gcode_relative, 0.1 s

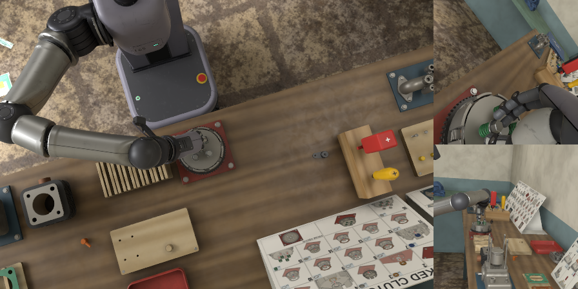R 416 33 119, 0 -1 -100, -1 100 -1, 17, tips 13 24 105, 20 54 105, 6 54 105, -8 34 55. Base. Camera 548 61 1122, -11 3 -99, 31 95 0

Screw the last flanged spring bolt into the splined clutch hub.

G91 G1 X0.5 Y0.5 Z0.1 A-0.1 B0.0 C11.9 S16.8
